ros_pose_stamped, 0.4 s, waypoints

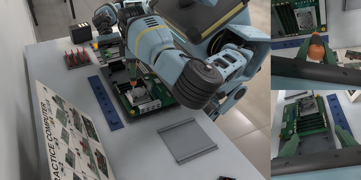R 397 -137 130, 0 82 -57, 100 1 0, 90. L 405 102 220, 0 0 -100, 36 93 0, 31. Base. Camera 659 735 732, -29 -69 -66, -92 40 -2
right_pose: {position: {x: 0.3969, y: -0.1370, z: 0.1301}, orientation: {x: -0.625, y: -0.629, z: -0.327, w: 0.327}}
right_gripper: {position: 0.0901}
left_pose: {position: {x: 0.4049, y: 0.1019, z: 0.2197}, orientation: {x: 0.183, y: 0.983, z: 0.000, w: 0.000}}
left_gripper: {position: 0.0314}
base: {forward: 0.0000, left: 0.0000, turn_left: 0.000}

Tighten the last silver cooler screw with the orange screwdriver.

right_pose: {position: {x: 0.3972, y: -0.1369, z: 0.1300}, orientation: {x: -0.625, y: -0.629, z: -0.327, w: 0.327}}
left_pose: {position: {x: 0.4049, y: 0.1018, z: 0.2184}, orientation: {x: 0.183, y: 0.983, z: 0.002, w: 0.003}}
left_gripper: {position: 0.0000}
base: {forward: -0.0006, left: 0.0000, turn_left: 0.000}
